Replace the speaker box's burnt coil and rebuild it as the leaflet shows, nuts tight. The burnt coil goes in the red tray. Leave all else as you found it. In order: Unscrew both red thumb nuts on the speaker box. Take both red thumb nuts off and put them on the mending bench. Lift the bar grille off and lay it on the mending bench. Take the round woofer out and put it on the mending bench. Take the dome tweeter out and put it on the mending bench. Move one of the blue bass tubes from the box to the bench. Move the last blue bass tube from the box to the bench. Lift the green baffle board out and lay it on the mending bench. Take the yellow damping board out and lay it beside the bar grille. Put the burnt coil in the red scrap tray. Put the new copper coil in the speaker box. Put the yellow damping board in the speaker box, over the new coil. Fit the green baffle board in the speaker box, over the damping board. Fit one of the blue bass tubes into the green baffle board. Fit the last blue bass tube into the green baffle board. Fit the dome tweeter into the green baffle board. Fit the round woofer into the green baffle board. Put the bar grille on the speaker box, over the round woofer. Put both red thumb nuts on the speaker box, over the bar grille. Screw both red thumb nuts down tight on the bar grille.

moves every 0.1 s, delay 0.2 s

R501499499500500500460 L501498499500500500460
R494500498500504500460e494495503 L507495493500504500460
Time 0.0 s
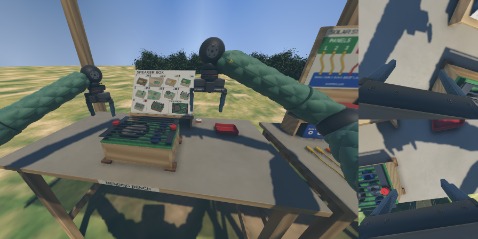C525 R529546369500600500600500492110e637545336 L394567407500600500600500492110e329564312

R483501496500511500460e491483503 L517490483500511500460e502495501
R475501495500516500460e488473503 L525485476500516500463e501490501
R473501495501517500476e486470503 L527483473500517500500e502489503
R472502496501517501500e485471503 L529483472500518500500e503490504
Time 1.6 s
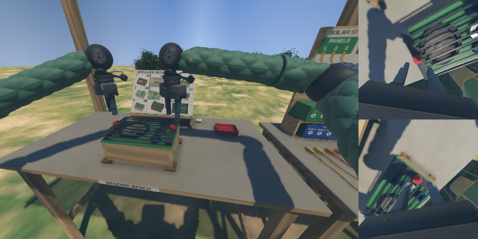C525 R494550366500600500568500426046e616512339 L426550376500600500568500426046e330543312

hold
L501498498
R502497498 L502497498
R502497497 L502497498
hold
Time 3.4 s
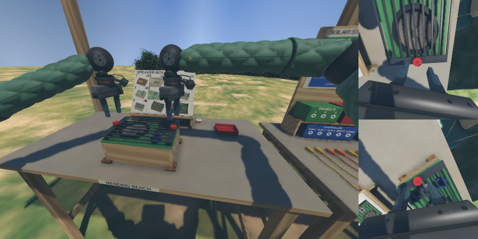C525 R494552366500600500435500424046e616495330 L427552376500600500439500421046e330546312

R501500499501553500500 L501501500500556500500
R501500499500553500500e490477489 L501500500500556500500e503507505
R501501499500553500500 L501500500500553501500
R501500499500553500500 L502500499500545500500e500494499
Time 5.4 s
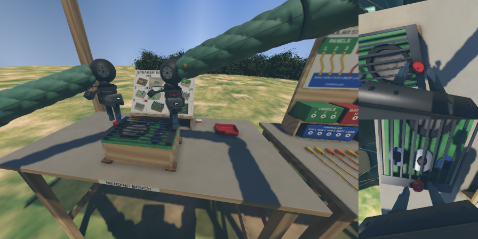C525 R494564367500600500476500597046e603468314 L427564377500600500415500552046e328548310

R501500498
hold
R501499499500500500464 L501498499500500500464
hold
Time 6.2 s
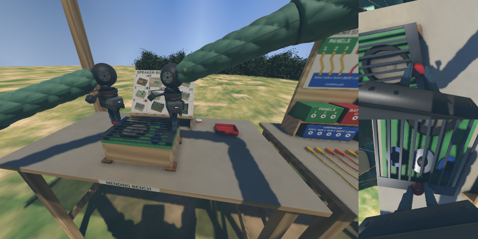C525 R494565367500600500476500597027e603468315 L427565377500600500415500552027e328548310

R501498499500486500500 L501498499500486500500
R501498499500471500500 L501498499500471500500e501498501
R501498499500459500500 L501498499500458500500
R501498499500451500500e510529521 L501498499500450500500
R501498499500446500500 L501498499500446500500
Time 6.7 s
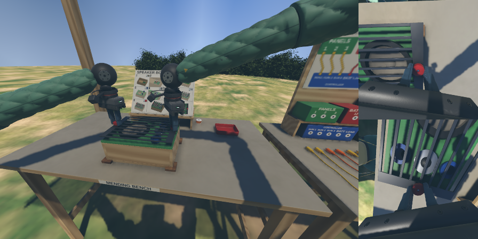C525 R495565367500600500450500587027e607474319 L427565377500600500404500526027e328547309

R501498499500446500500 L501498499500445500500e500496500
R501498499500446500500 L501498499500445500500
R501498498500446500500e506530519 L501498499500444500500
R501498498500447500500 L500498499500445500500
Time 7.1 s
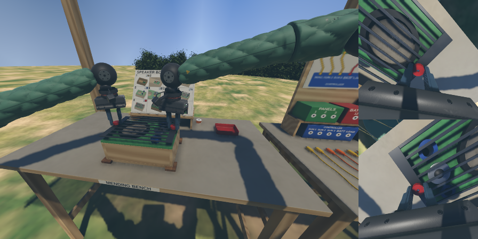C525 R494565367500600501403500525027e612486326 L427565377500600500414500448027e328545308

R501498498500445500500e503528516 L500498499500444500500e501496500
R501498499500445500500 L500498499500445500500
R501498499500446500500 L500498498500445500500
R501498499500447499500e500526514 L501498498500446500500e500496501
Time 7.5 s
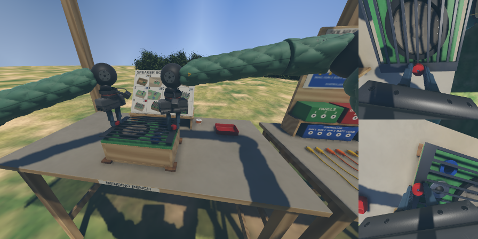C525 R494565366500600500415500447027e616497331 L427565377500600500480500402027e328543308

R501498499500447499500 L501498498500446500500
R501498499500446500500e499525513 L500498498500445500500
R501498499500447500500 L501498498500446500500
R501498499500446500500e498523511 L501498498500445500500e501496501
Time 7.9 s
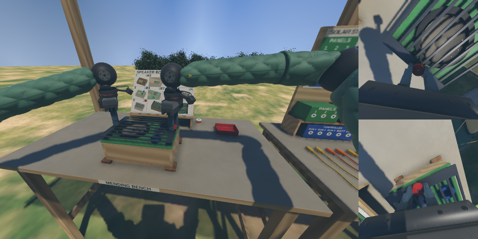C525 R494565366500600500479500402027e617506336 L427565377500600500558500418027e327541307

R501498499500445500500 L501498498500445500500
R501498498500445500500 L501498498500444500500
R501498498500446500500e497522510 L501498498500444500500e501496501
R501498498500446500500 L501498498500445500500
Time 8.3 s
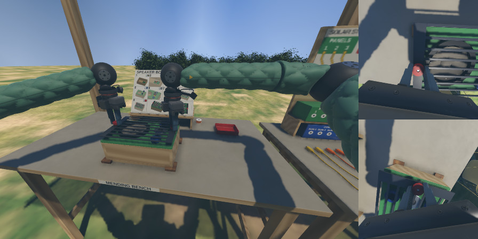C525 R494565366500600500557500418027e618516339 L427565377500600500599500486027e327540306

R501498498500447500500 L501498498500446500500
R501498499500446500500e496520509 L501498498500446500500e503496501
R501498499500445500500 L501498498500445500500
R501498499500446500500 L501498498500445500500
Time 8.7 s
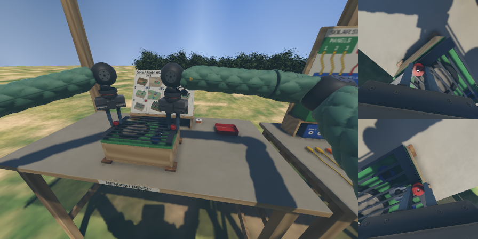C525 R494565366500600500599500484027e618523342 L427565377500600500577500564027e327537305

R501498499500447500500e495519507 L501498498500446500500e502496502
R501498499500456500500 L501498498500455500500
R501498498500466500514 L501498498500465500515
R501498499500481500509 L501498498500481500509
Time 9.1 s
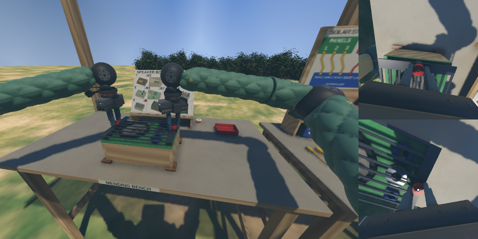C525 R494565366500600500581500559027e617530344 L427565377500600500508500600027e327535304

L501498499500493500500
R501498498500499500500 L501498499
hold
hold
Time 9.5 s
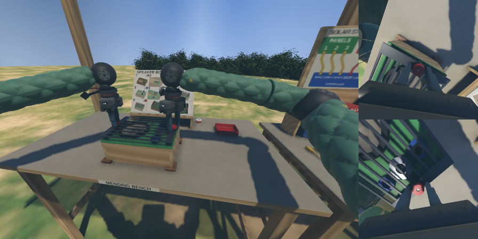C525 R494565367500600500565500576036e617532345 L427565377500600500483500599036e327535304

hold
hold
R501499499501514500500 L501498499500514500500
R501499499501529500500e499493499 L501498499500529500500e502502504
R501498499500542500500 L501498499500542500500
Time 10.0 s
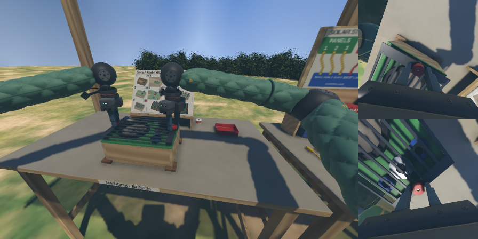C525 R494565366500600500566500575036e617531345 L427565377500600500486500599036e327535304

R501498499500551500500e499487497 L501498498500551500500
R501499499500556501500 L501499499500556501500
R501498499500555501500e500486496 L501498499500555501500e502504505
R501498499500555500500 L501498499500554500500
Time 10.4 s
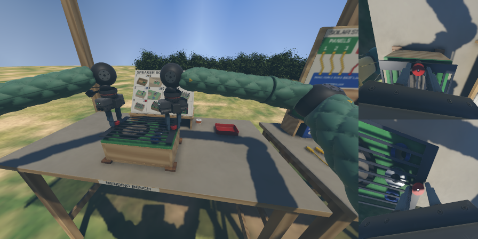C525 R494565367500600500599500517036e617525343 L427565377500600500551500586036e327537305

R501498498500555500500e498485496 L501498498500555500500
R500499498501556500500 L501499499500556500500
R501498499500555500500e498483495 L501498499500555500500e502506504
R501498499500554501500 L501498499500555500500
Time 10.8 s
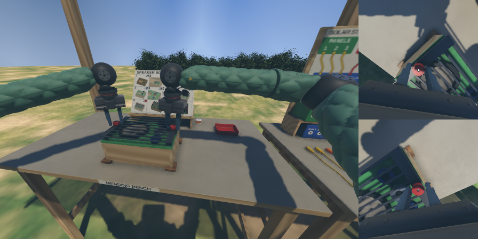C525 R494565366500600500579500439036e617517340 L427565377500600500598500521036e327539306

R501498499501555501500 L501498499500555500500e502503504
R501499499500555500500e496482494 L501499499500555501500
R501498499500555500500 L501498499500555501500
R501498499500556500500 L501498499500556500500
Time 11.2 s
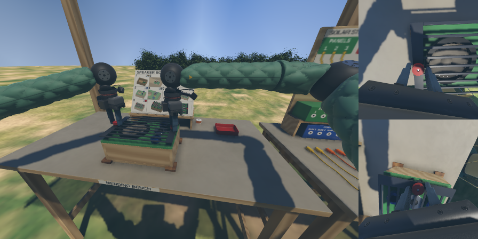C525 R494565367500600500518500402036e617510337 L427565377500600500587500450036e327540306

R501499499500555500500e494481493 L501499499500555500500
R501498499501556500500 L501499499500556500500
R501497498501555500500 L501498498500555500500e502504504
R501498499500556500500 L501498498500556500500
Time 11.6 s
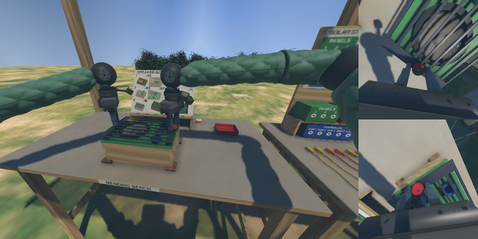C525 R494565367500600500432500426036e615498332 L427565377500600500513500401036e327543308

R501499499500556500500e489478491 L501498499500556500500
R501499499501555500500 L501499500500555500500
R500498499501555500500e487476489 L501498499501555500500e502504504
R501498499500556501500 L501498498501556500500
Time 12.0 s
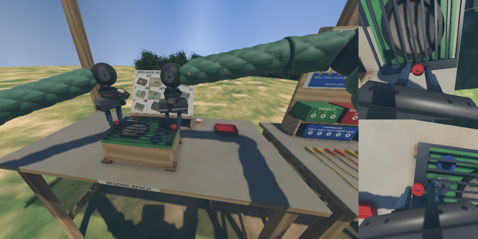C525 R494565367500600500400500501036e612487326 L427565377500600500435500424036e328545309

R501498499500556501500e484475488 L501498498500557500500
R501499498500556500500 L501499499500556500500
R501498499500553500500 L501498500500553500500e502504504
R501498499500547500500 L500498499500547500500
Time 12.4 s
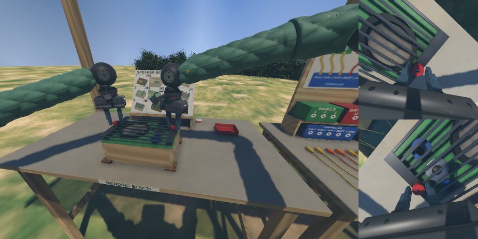C525 R494565367500600500433500574036e607474319 L427565377500600500400500498036e328547309

R501498499500535500500 L501498499500535500500
R501499499500520500500 L501499499500520500500
hold
L502498499501501501500
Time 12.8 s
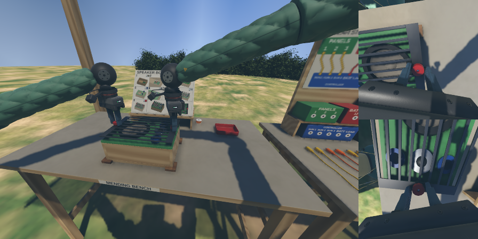C525 R494565367500600500490500599036e602467314 L427565377500600500417500556036e328548310

R501498499500500500485 L502498499501500501485
hold
hold
hold
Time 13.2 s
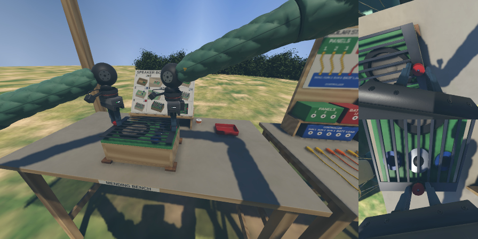C525 R495565367500600500492500600027e602467314 L427565377499600500419499558027e328548310

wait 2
R501498498501486500500 L501498498500486499500
R501498498501471500500 L501498498500471499500
R501498498500458500500 L501498498500458500500e500497500
R501498498500448500500 L501498498500448499500
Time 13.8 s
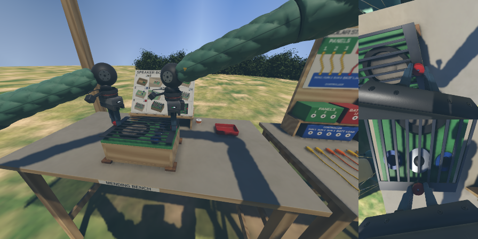C525 R495565367500600500478500598027e604469316 L427565377500600501411499546027e328548310

R500498498500444500500e511533523 L501498498500445499500
R500498498500444500500 L501498498500445499500e501496500
R500498498500444500500 L501498498500444499500
R501498498499444500500e508532521 L501498498500444500500
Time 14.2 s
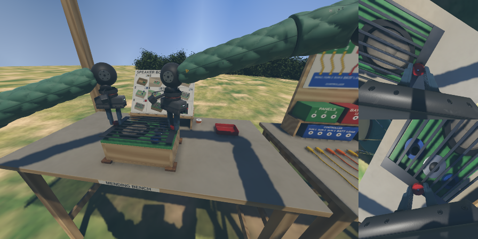C525 R494565366500600501417500556027e610481323 L427565377500600500404500473027e328545308

R501498498499444500500 L501498498500444500500
R501498498499444500500 L501498498501445500500
R501498498499443500500e504531517 L501498499501444500500e501496500
R501498498500445500500 L501498499501444500500
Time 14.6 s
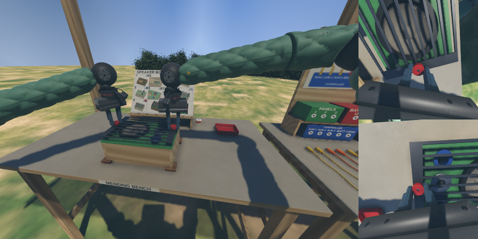C525 R495565366500600501403500476027e615493330 L427565377500600500455500410027e328544308

R501498498500444500500 L501498499501444500500
R501498499499444500500e500527515 L501498499501445500500e501497501
R501498499499445500500 L501498499501444500500
R501498499500446500500 L501498499501445500500
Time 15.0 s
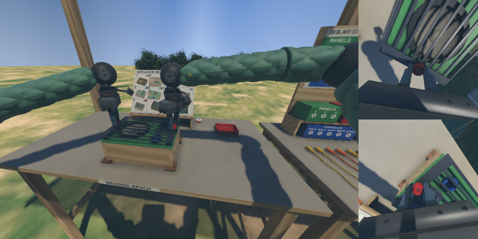C525 R494565366500600501453501411027e617503334 L427565377500600500537500407027e327542307

R501498499500444500500e499526512 L501498499501444500500e501496501
R501498499500445500500 L501498499501445500500
R501498499500444500500 L501498499500444500500
R501498499500444500500e496523510 L501498499500444500500e502496501
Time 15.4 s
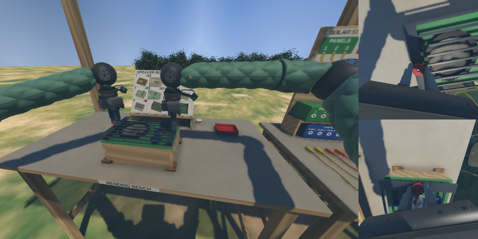C525 R494565366500600501533501406027e618513339 L427565377500600500593500464027e327540306

R501498499500445499500 L501498499500445500500
R501498499500445499500e496520509 L501498499500445500500
R501498499500445499500 L501498499500445500500
R501499499500445499500 L501498499500445500500e501496501
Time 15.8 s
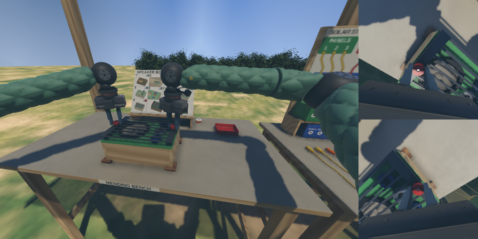C525 R494565366500600501592500462027e618522342 L427564377500600500589500545027e327538306

R501499499500444499500 L501498499500444500500
R501499499500447500500e495518507 L501498499500446500500
R501498499500454500500 L501498499500454500500
R501498499500464500515 L501498499500464500514e501497501
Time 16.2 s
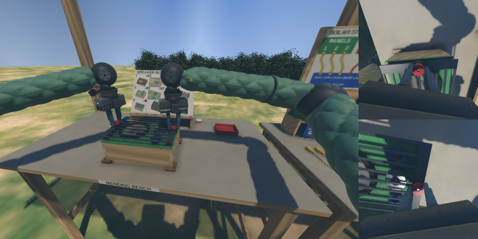C525 R494565366500600500591500542027e617530344 L427565377500600500527500596027e327536305

R500499499500480500509 L501498499500480500509
R500499499
hold
hold
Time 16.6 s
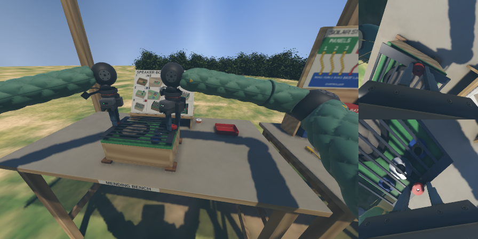C525 R494565366500600500564500577036e616533345 L427565377500600500483500599041e327535304

hold
hold
hold
R501498499500514500500 L501498499500514500500
R501498499500529500500 L501498499500529500500
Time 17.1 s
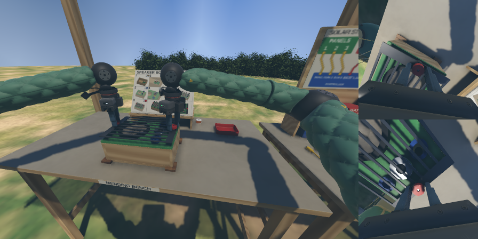C525 R494565366500600500565500576036e617532345 L427565377500600500484500599036e327535304

R501498499500542500500e499488497 L500498499500542500500e502504505
R501499499500551500500 L500499498500551501500
R501498498500555500500 L501498498500555500500
R501498499500556500500e499486496 L502499499500556500500e501505505
